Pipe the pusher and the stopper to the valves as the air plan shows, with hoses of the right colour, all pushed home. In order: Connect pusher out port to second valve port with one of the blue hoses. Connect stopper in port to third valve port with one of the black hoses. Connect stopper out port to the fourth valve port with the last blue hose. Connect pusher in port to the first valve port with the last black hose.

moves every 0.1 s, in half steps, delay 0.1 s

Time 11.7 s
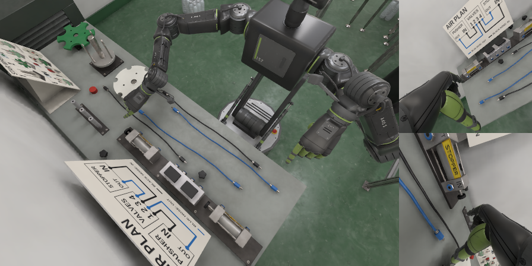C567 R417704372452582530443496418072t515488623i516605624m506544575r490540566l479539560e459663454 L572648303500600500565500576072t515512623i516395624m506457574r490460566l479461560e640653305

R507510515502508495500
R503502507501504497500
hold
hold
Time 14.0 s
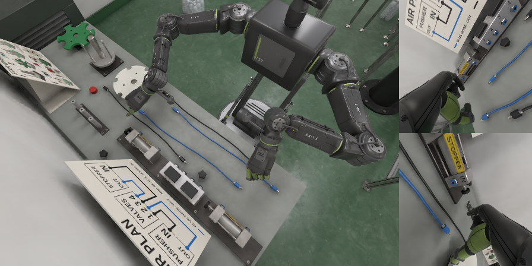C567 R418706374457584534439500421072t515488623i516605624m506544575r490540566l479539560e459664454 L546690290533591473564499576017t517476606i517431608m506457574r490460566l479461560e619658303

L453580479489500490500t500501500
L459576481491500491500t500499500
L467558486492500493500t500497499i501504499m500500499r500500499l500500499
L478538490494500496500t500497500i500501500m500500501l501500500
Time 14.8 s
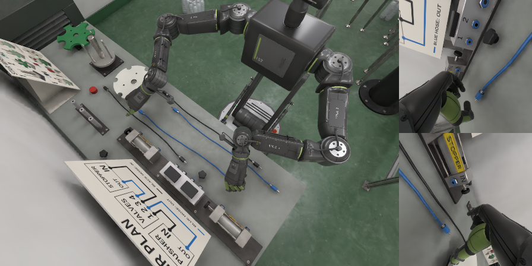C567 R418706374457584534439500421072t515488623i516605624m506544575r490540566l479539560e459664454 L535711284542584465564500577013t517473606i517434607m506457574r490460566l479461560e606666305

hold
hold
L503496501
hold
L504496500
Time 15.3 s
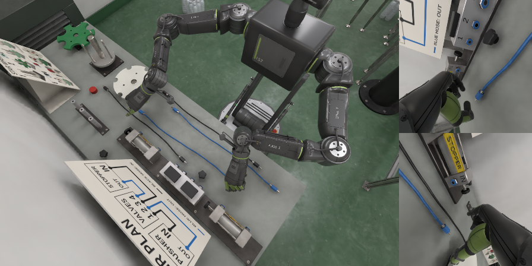C567 R418706374457584534439500421072t515488623i516605624m506544575r490540566l479539560e459664454 L535711284541584465564500577014t517474606i517432608m506457575r490460566l478461560e606666305

Le502494499
hold
hold
R501506502t500511501i500489501 L501504502
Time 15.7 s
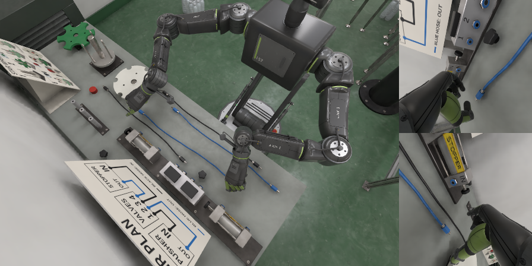C567 R418706374457584534439500421072t515488623i516605624m506544575r490540566l479539560e459664454 L535711284541584465564500577014t517474606i517432608m506457575r490460566l478461560e606665305

R502516504 L501512502500498500500
R501528506t500513501i500487500 L501520502500496500500
R501534506500502500500t500510497i499487489 L501524502500494500500
R502536504t500511491i500486484 L501524502500494500500
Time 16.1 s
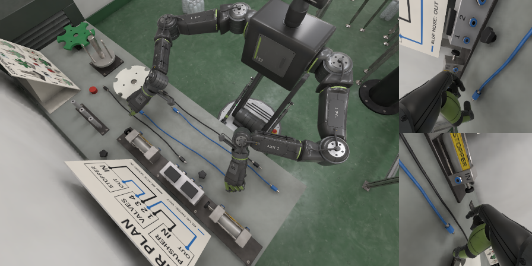C567 R418711375457584534438500421052t515500624i516591625m506544575r490540566l479539560e459665455 L535714284542584466563500578014t517474606i517432608m506457575r490460566l478461560e606667305

R501534502t501513483i501489484 L501524502
R501532502t501509485i502490491 L503522501500498500500
R503530501t501511490i502489497 L503522501
R503526501t500511497i500495500 L503520501
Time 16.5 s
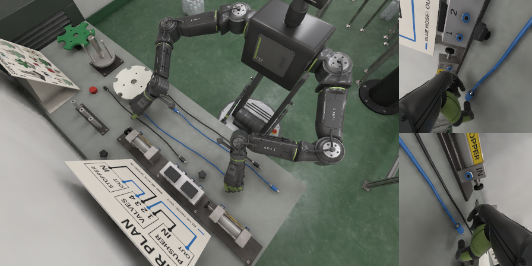C567 R418720375458584534438500422026t516516607i517573607m506544575r490540566l479539560e460669454 L534720284543584467560500580014t517474606i517432608m506457575r490460566l478461560e604671306

R503520501i500495500e500502496 L503514501
R503510501t500502500
hold
R503500501t500499499i500498500
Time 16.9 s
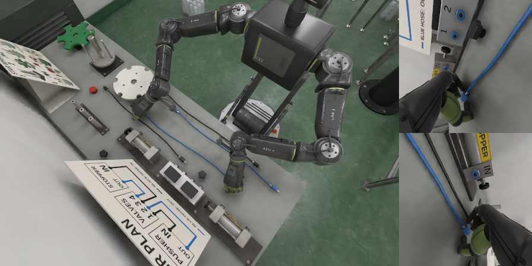C567 R418723375457584534438500422017t517524607i517569607m506544575r490540566l479539560e460669454 L535722284543584467560500580014t517474606i517432608m506457575r490460566l478461560e604672307

hold
Rt500505498i501494498m500500498r500501498l500500499
Rt500502500i500497499m500500499r500500499l501500500 Lt500496501i500505500
Rt501503500i501496500r500500501
Rt501503501i500496501m500500501r500500501l500500501 Lt500496500i500505500
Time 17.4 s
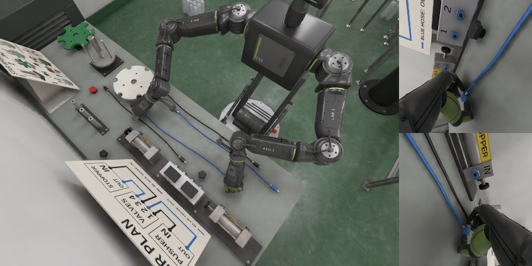C567 R418723375457584534438500422014t517526605i517566607m506544573r490540565l479539559e460669454 L535722285543584467561500580013t517473606i517433608m506457575r490460566l478461560e604672307

Li501505500
Rt500503500i500495500 Lt501498500i501505500
Rt500503500i501495500 Li501505500
Rt500503500i501495500 Lt500501500i500501500
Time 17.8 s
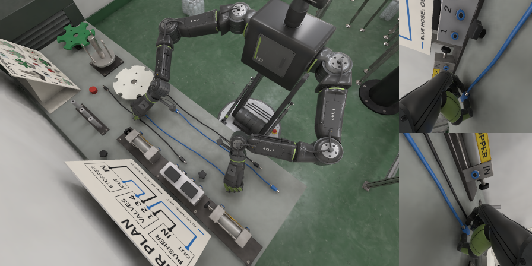C567 R418722375457584534438500422009t517529606i518564608m506544574r490540566l478539560e460669454 L535722284543584467561500580006t517469607i518439608m506457575r490460566l478461560e604672307

Rt500503500i501494499 L503502501t500493496i501508496m500500498r500500499l501500498
Rt500503500i501494499 Lt502484491i503515490m500500497r500500497
Rt500501500i500498499 Lt503478488i504519487m500500497l501500497
Rt501508496i502490495m500500498r500500498l501500498 Lt503480489m500500497r500500497
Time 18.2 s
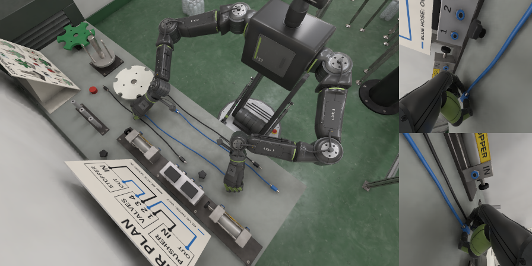C567 R418722375457584534438500422005t517532607i518561608m506544574r490540566l478539560e460669454 L535723284543584467560500580004t517468606i518441607m506457573r490460565l479461559e604672307

Rt502517491i504482489m500500497r500500497 Lt502481490i504518490m500500497r500500497l501499497
Rt503522487i505478485m500500497l501500497 Lt502479489i504520488m500500497
Rm500500497r500500497l501500497 L502500499t502479488m500500497r500500497l501499498
Ri505479486m500500497r500500497 Li504520487m500500497r500499497l500500498
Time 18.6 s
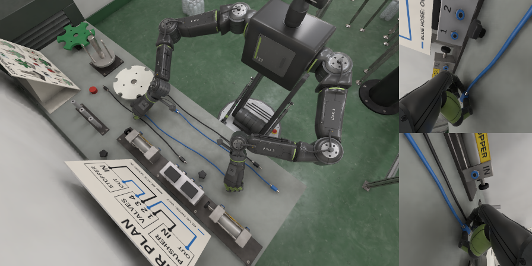C567 R418722375457584534438500422003t518534606i518559607m506544571r490540563l479539557e460669454 L535722285543584467561500580002t518466606i518442607m506457569r490460561l479460555e604672307

R503500501m500500497r500500497l501501497 Lm500500497l500500498
Rm500500497r500500497
R503502501i505478486m500500497l500500498 Li504520486m500500497r500499498l500499498
Rt502521486m500500497r500501497l500500498
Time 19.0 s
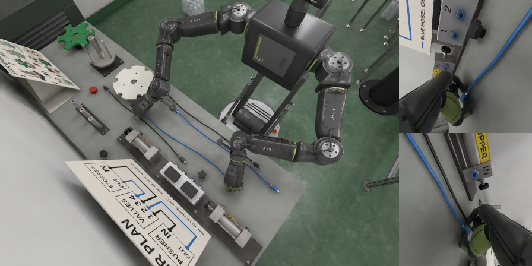C567 R418722375457584534438500422002t518534606i518559608m506544568r490540560l479540554e460669454 L535722284543584467561500580002t518466606i519442608m506457566r490459558l479460553e604672307

hold
Rt502522486m500501497l500501498 Lm500499499r499499499l500499499
hold
Rr500501499l500501499
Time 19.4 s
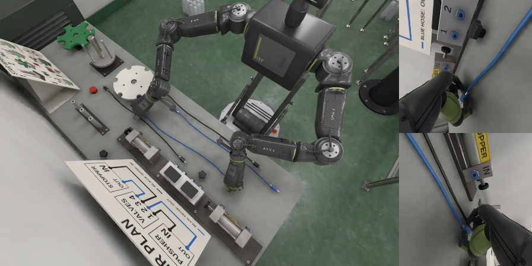C567 R418722375457584534438500422002t518535606i518559608m506545563r490541557l479540552e460669454 L535722285543584467561500580002t518466606i519442608m506456563r490458556l478458551e604672307

hold
hold
R505482498502498499500r499501499l500501499 L502480499500502500500
R512464492502494499500 L504460494499506498500
R521452478503484503500t502520487i505479486r499501499 L512450477498516496500t501483490i504517489m500499499r500499499
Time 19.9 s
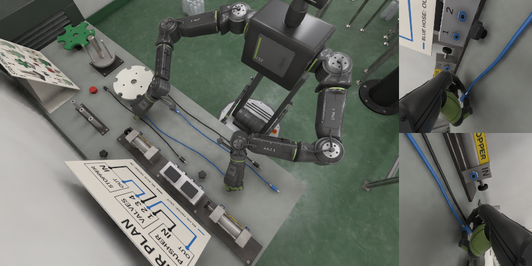C567 R419720375457584534439501421002t518535606i518559608m506545563r490542556l478541551e460669454 L534720284543584467562500579002t518466606i518442608m506456563r490458556l478458551e605671306

R532452464506476504500t501516491i503483490m500501499r500501499 L523454463499526494500t500488493i502513492m500499498l500499499
R542456453506470504500t501511494i503487493m500501498l500501499 L527458457499532494500t500492495i502510495
R545460449506468504500t500510494i502488494m500501499r500501499 L524462456498534495500t500491495i500511494m500499500
R547464448505468502500 L521464458498534495500t502488494i496512493m500500501
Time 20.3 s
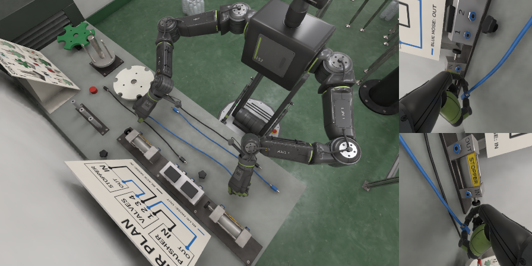C567 R426711366449582528455503411003t518534607i522559608m506546562r490543555l478542550e460666451 L539710276539582457576497565003t517466606i523442608m506455561r490457555l478457550e613666304

R547468448505468502500m500500501l500500501e500482471 L521468460498534495500t502490495i500511494r500499500
R551476447505466502500 L520474462500536496500t501488493i502513492l501501500
R553480443503466501500 L518482466500536496500t501486492i503515491e547480501
R557486442503468501500 L516488467500534496500t501483490i501517489e538484503
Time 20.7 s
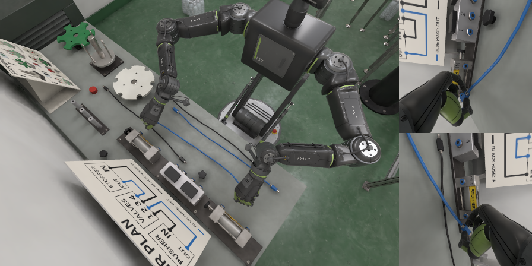C567 R437704351442580516482506402003t518533606i518558608m506546562r490543555l477543551e460663443 L543704265528579446592493539002t517466606i526443607m506455562r490457555l478458550e628660303

R559492441503468501500 L515492469501534497500t503482489i496516489
R561496440504468498500 L514496472504536498500t504480488i501520486
R563500441503468497500 L511498475504536498500
R563498441503466497500 L511496475504534498500i504520486
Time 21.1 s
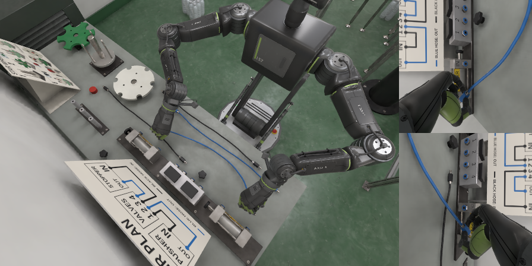C567 R449704339440580505503509400003t518533606i518558608m506546562r490543555l477543551e461662436 L545704259517580442598491516002t517466606i519442608m506455562r490456555l478458550e634659304

R563498439503466497500 L510496478503534497500
R564498438502468495500e518496448 L509496481505536498500
R566498437504468494500e522494446 L507498481507536497500
R570498436506468493500e528494439 L506496484507534497500
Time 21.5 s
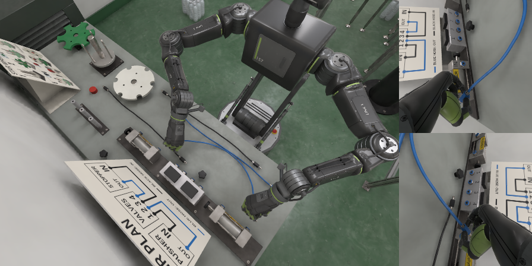C567 R465704322443582491532512406003t518533606i518558608m506546562r490543555l477543551e466662422 L546704254501582443598488486002t518466606i518442608m506455562r490457555l478458550e638658305

R572498437505468491500t502514493i503487493r500500501l501499500 L504498489506534495500
R573498439505468491500t502516491i503485491 L506498493506534495500
R573496439506468493500t502518490i502483490 L504496494508534494500
R573500439506468493500t503520488i500482488 L503498497508534494500
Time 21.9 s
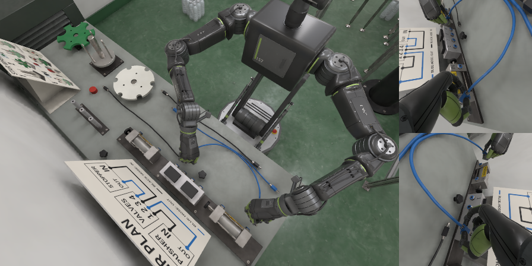C567 R480704309451585483552513416003t518534606i522558608m506546562r490543556l478542551e471661412 L547704251492585448592487464002t518466606i518442608m506455562r490457555l478458550e636659305

R570504440506470493500t504522486i503480486 L501502497508534494500t502482489i504518488
R550516456504474494500t504523485i504479485 L499514498506530495500t502483490
R528530474503478497500i505479486 L496528500503524497500t501487493i503514492m500500499l500499500
R508536488501482497500t502522486 L496538500501518497500t501491495i502510494r500500499e468514497
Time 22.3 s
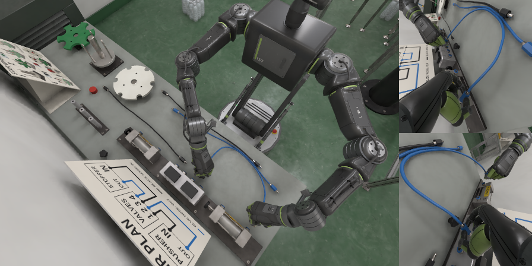C567 R493709296459588477571514431003t520534606i518558608m506546562r490543556l478542551e484664397 L546708250482588456579486440003t518466606i518442608m506455562r490456555l478458550e628662304

R498536496502488499500 L497536499501514497500t501492496e474512501
R498522501500494500500 L498520501m500500501e482506499
Rt501519489i504483489r500500499 Lr500500501l500501500
Rt500514492i503486492m500500499r500501498l500501499
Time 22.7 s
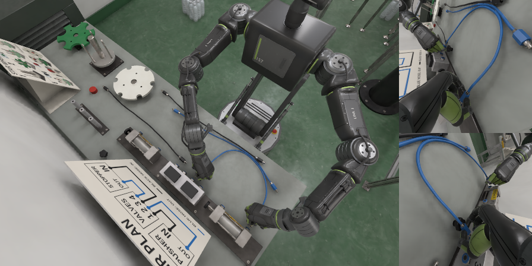C567 R493714295461589475575514435003t520534606i518558608m506546562r490543556l478542551e486667395 L546713250481589458575486435003t519466606i518442608m506455562r490457555l478457550e625663303

Rt500511495i502490495
Rr500500499
Rm500500501r500500501l501500501
R500498504
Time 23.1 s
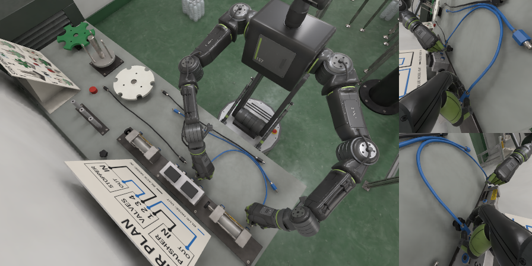C567 R493714295461589475575514435003t519533607i518558608m506546561r490544555l478543550e486667395 L546713250481589458575486436003t519467606i518442608m506455562r490457556l477458550e625663303

R498498505 L497496503
hold
hold
hold
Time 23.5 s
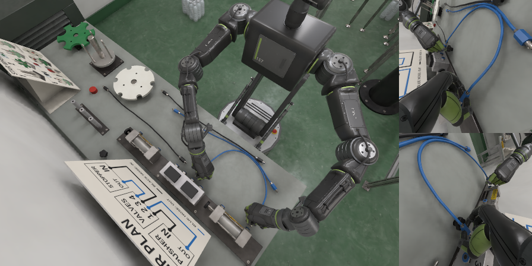C567 R493714295461589475575514435003t519533607i518558608m506546563r490544556l478542551e486667396 L545713250481589458575486436003t519467606i518442608m506455562r490457556l477458550e624663303

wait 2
Lt499491495l501500501
L502498504500502500500
R501496502500494500500 L500500504500510500500
R501496502502490499500 L497502503502516499500
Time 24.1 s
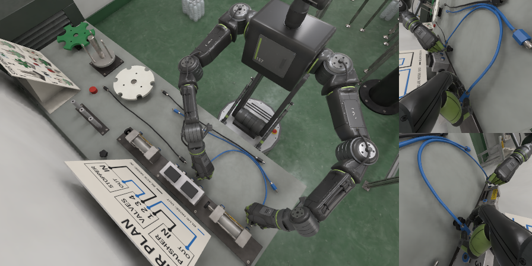C567 R493714295462589475575514436003t519533607i518558608m506546563r490544556l478542551e486667396 L546713250480589458574486434003t518466606i518442608m506455562r490457556l478458551e624663303

R496498500501492497500 L495502502501514497500
R495500498 L495500502501510497500
R495498498500498500500 L496496500
R497496497 L497496497
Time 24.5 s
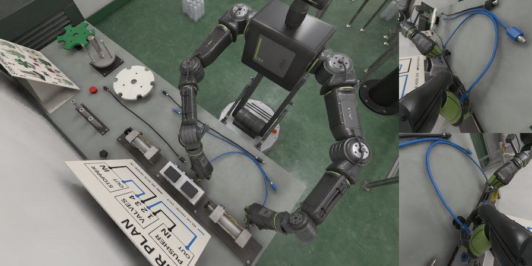C567 R492714294464589473579514440003t519533607i518558608m506546563r490544556l478542551e487668395 L544714250477589462567486428003t518466606i518442608m506455562r490457556l478458551e619664303

R496496495 L497496497
R494496496 L494496496
R495496498 L492496497
R495498498 L495496498
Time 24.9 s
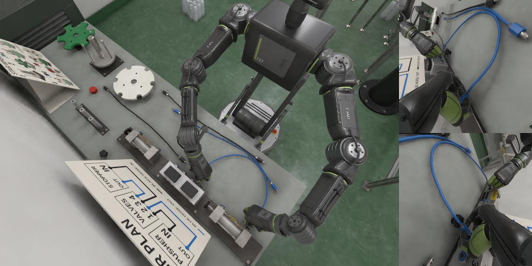C567 R491714293464589473579514440003t519533607i518558608m506546563r490544556l478542551e489667393 L543714248478590462567486428003t518466606i518442608m506455562r490457556l478458551e615664304

Lt499490495i502511494
R498496501t499514493i502488493m500499500r500499500 Lt500488493i503513492
Rt500516491i503486491 Lt500486492i503515491
Rt500518489i504484489 Lt500483490i503516489
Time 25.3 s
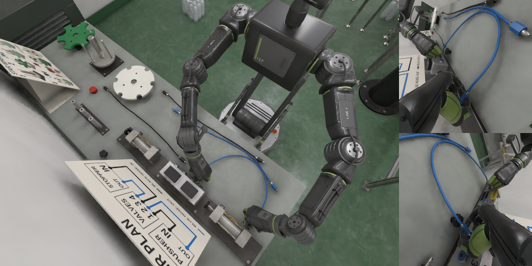C567 R491714292464589473579514440003t520534607i518558608m506545563r490543556l478542551e490667392 L543714248477590462567486428003t519466606i518442607m506455562r490457556l478458551e615664304

Rt500521487i504481487 L496496502498502501500t501480488i505519487
R495496498495494504500t501523485i505479485 L495496498495506504500t501479487i504520486
R489494496491488509500 L491494495493510508500
R486492493487488510500 L490492492489512509500
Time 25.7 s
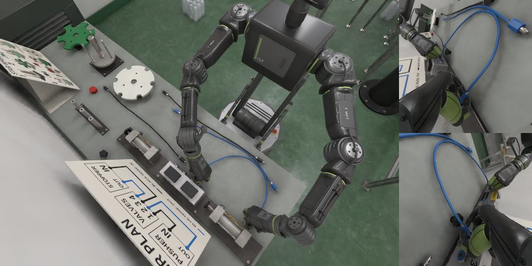C567 R491714292463588471580514442002t521534606i519558608m506545563r490543556l478542551e490667392 L543714247474588460566486426003t519466606i518442607m506455562r490457556l478458551e614664304

R485490491485488511500t499522486 L489492490489514509500
R484490489485486511500 L488490488487514510500
R481492487485488511500 L485492487487512510500
R477492484489492509500 L484492483493508508500
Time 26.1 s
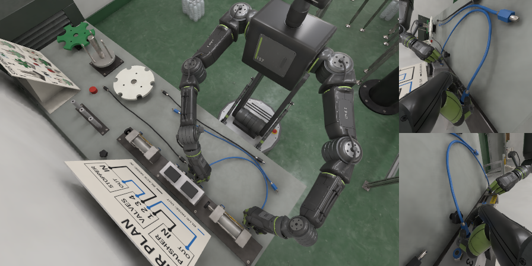C567 R490713290460582459585516450001t524534606i518558607m506545563r490543556l478542551e488669394 L541713246465583457558484420002t522465606i518442607m506455562r490457556l478458551e613665304

R477494482 L483492481t497481488
L485492485t498481488
hold
R489496494 L493494494
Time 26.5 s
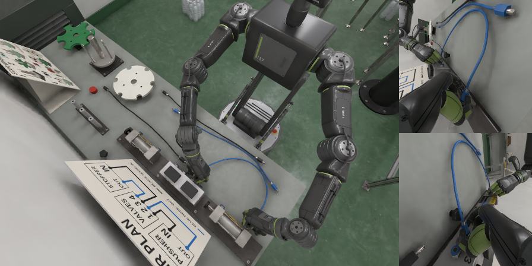C567 R488713289459580455586517452001t525535606i518558607m506545563r490543556l478542551e489670393 L540713245462582457556484419001t524464604i518441607m506455562r490457556l478458551e609665305

R495496502e486492508 L501496502
R500498509 L506496508
R504500514 L508498512
L508498512
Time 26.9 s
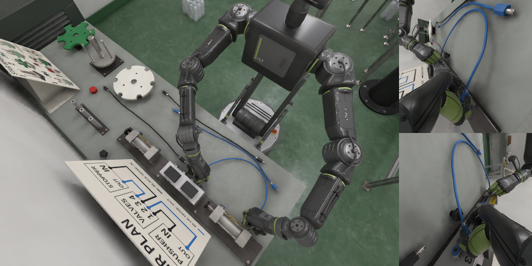C567 R489713290459579455586517451001t523535606i518558608m506545563r490543556l478542551e486669396 L541713245462581456557483420001t523465605i518442608m506455562r490457556l478458551e616666304

R502498510 Lt498484491i504517489r500500499
Lt498485491
Lt499483490i504518488
R502496505 L501494506t499481487i504520486 B500500500
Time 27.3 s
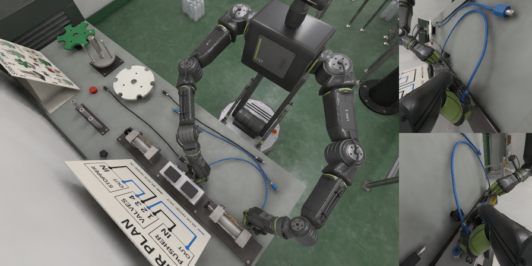C567 R489713290459579455586517451001t522535606i518558608m506545563r490543556l478542551e485669396 L541713245462581456557484420002t522465605i518442608m506455562r490457556l478458551e617666304

Lt499480487
hold
Rt499521486 Li504520486
R500496504 L500496504
hold
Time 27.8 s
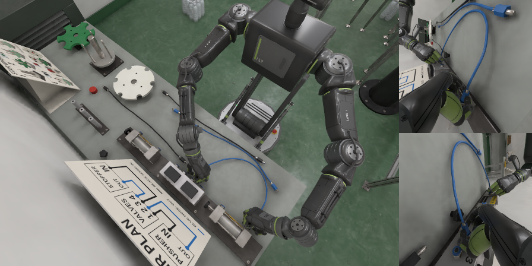C567 R489713290459579455586517451001t522535606i518558608m506545563r490543556l478542551e485669396 L541713245462581456557484420002t522465605i519442608m506455562r490457556l478458551e616666304

hold
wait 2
R502496505t499512494i502488494 L502496505t499489495i502511494
R503496507t499500500i500499500 L504498509t499500500i500501500
Rt500498500i500502500 L505498511t500502500i500498500
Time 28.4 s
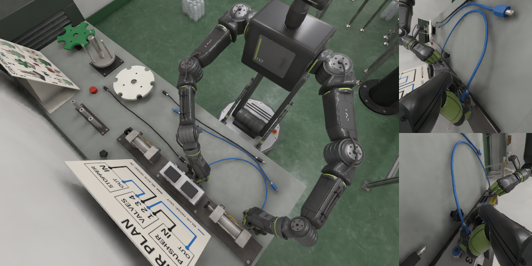C567 R489713290459579455586517451001t522535606i518558608m506545563r490543556l478542551e485669396 L541713245462581456557484419002t522465605i518442608m506455562r490457556l478458551e616666304

R501498508t501496500i500504499 Lt501504500i500496500
Rt499491500i499509498m500499503r500499502l500499501 Lt499508501i499491499m500501503r500501502l500501501
Rt497491501i499509499m500499507r500500504l501497503 Lt497509502i499491499m500502507r500504504l501503503
Rt496496500i499506499m500499509r500499503l501498506 Lt496505500i499495499m500502507r500501505l501502505
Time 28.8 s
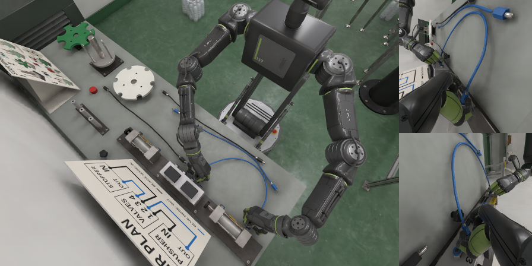C567 R489713291459579455586517451012t522528607i518565608m506544564r490542557l478542551e485669397 L541713246462581456557484419012t522472607i518435608m506455564r490457557l478459551e617666304

Rt497500499i500501500r500498506l500499504 Lt497500499i500499500m500501507r500501503
R501498502t498502499m500500505r500498505l500499502 Lt498498499m500500505r500499505l500500502
Rr500500503l500500502 L501496502l500500502
R503488507i500499500r500500502 L502488505m500500502
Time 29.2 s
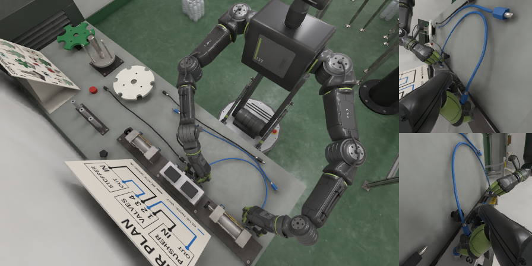C567 R489713291459579455586517451014t518526606i517568608m506543573r490540563l478539556e485669397 L541714246462581456557484419014t518474606i517432608m506457572r490459562l478461556e617666304

R508472514t499500500r500500502l500500502 L508474512r500500502l500500502
R506456528499506498500l500500502 L507460525498494501500m500500501
R495448548499518498500 L501450541499486503500r500501501l500500502
R484450562497526499500r500500501 L490450555501478502500r500501501
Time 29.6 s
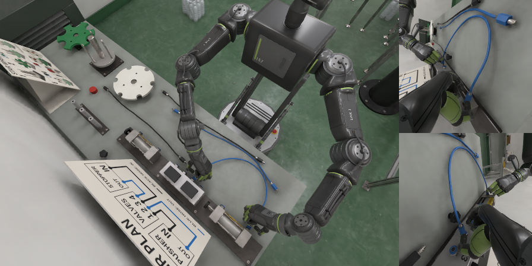C567 R490708293458579456585516450014t517526606i517568608m506543574r490541565l478539558e482667399 L542709248462581455558483421014t518473606i517432608m506457574r490459565l478461558e622665303

R473456567497532497500 L475456562502470504500l501500501
R464468562497536497500l501499501 L460466562502466505500
R458484552497538497500 L448480556504466505500e499480498
R455492546497536497500 L440488551504466505500
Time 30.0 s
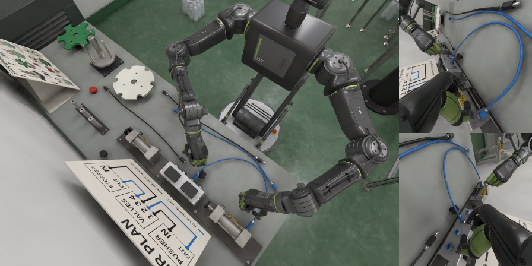C567 R483699309449579466568513428014t517526606i517568608m506543574r490541566l479539560e470662414 L536699262472580448576486437014t518473606i517432608m506457574r490460566l479461559e632660304

R452494545497536497500e480488533 L436490553502466505500
R451494546497536497500e482488532 L436490553502466505500
R451492546497536499500e485496531 L436488553502466505500
R451492546497536499500 L436488553502466505500
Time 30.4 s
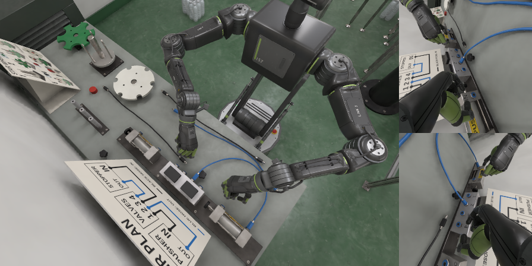C567 R472698319442579479546510412014t517526606i517568608m506543574r490541566l479539560e465661422 L522698272483581444590490459014t518473606i517432608m506457574r490460566l479461559e623657303

R452492545497536497500 L438490552502466504500
R451496548497538497500 L437494550502466504500
R451494546497538499500 L435490551501466506500
R452494545497536499500 L437490550502466505500
